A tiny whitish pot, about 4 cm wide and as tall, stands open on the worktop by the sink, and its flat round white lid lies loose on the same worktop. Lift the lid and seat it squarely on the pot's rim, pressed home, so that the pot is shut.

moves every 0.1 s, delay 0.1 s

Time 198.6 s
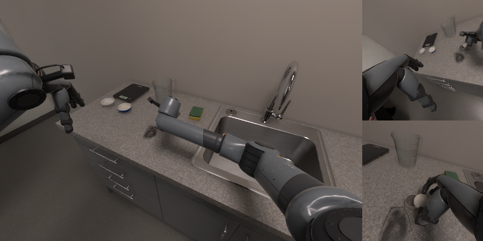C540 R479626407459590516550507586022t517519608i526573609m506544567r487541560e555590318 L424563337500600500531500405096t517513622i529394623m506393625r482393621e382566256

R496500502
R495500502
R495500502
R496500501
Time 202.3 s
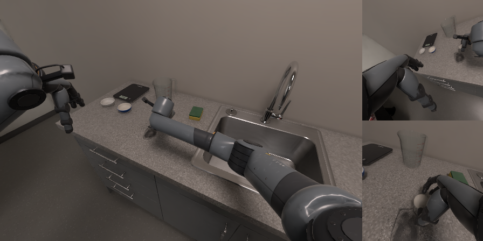C540 R473627410459590516551508586028t517515608i527576609m506545564r487542558e548589319 L424563337500600500531500405096t517513622i529394623m506393625r482393621e382566256

R506469487m500500506r500499506
R511466478m500500505r500499505
R516468470i500500501m500499505e528501497
R517473466r500500502e529502495
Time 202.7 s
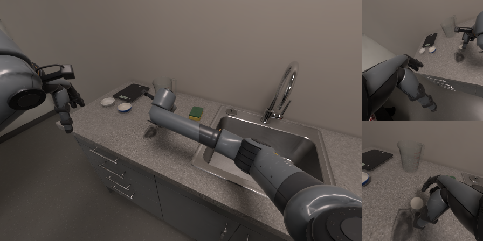C540 R477613403459590517551507586039t517508616i527584617m506544572r487540565e557589318 L424563337500600500531500405096t517513622i529394623m506393625r482393621e382566256

R515480470
R511486478
R505493488
R501498496
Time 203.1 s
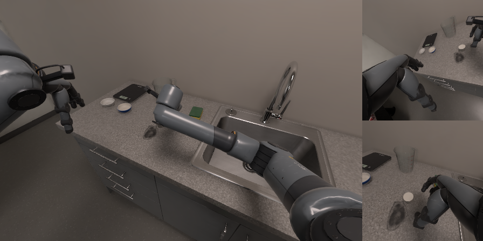C540 R482605392459590517551507586038t517509616i527584617m506544575r487540566e563590316 L424563337500600500531500405096t517513622i529394623m506393625r482393621e382566256

hold
hold
hold
hold
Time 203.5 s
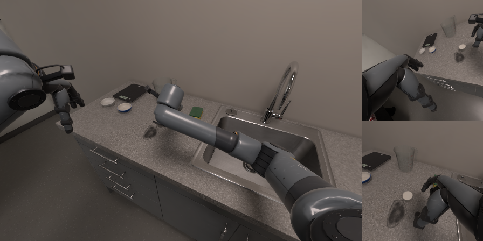C540 R483605391459590516551507586038t517509616i527584617m506544575r487540566e564590316 L424563337500600500531500405096t517513622i529394623m506393625r482393621e382566256

hold
hold
hold
hold
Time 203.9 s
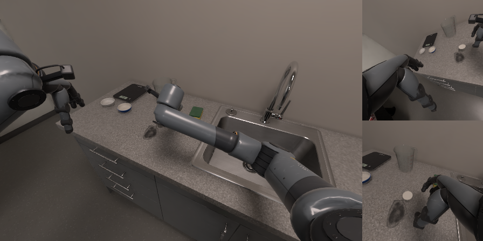C540 R483605391459590516551507586038t517509616i527584617m506544575r487540566e564590316 L424563337500600500531500405096t517513622i529394623m506393625r482393621e382566256

hold
hold
hold
hold
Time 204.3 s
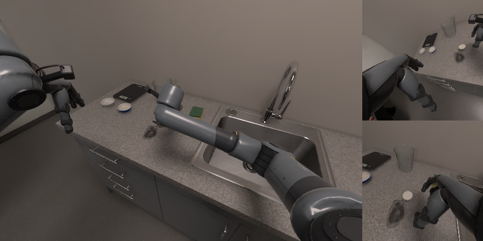C540 R483605391459590516551507586038t517509616i527584617m506544575r487540566e564590316 L424563337500600500531500405096t517513622i529394623m506393625r482393621e382566256

done
